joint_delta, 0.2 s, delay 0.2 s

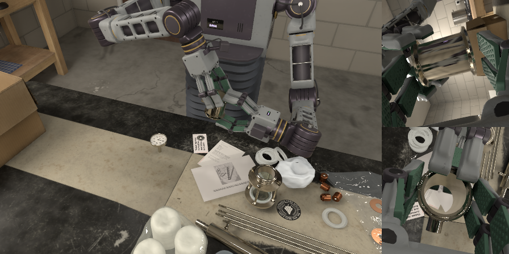R joints 81 22 -66 95 -91 82 -14, 551 97 1025, 6 49 -87, 100 -10 1, 61. L joints 21 16 -1 93 -65 90 -157, 555 121 988, -9 -99 14, 0 -14 -99, 82. Torso joints 255. Camera 1214 255 1515, -70 -25 -67, -34 94 0

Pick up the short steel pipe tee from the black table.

R500500500500500500500490 L499484479518483473508500
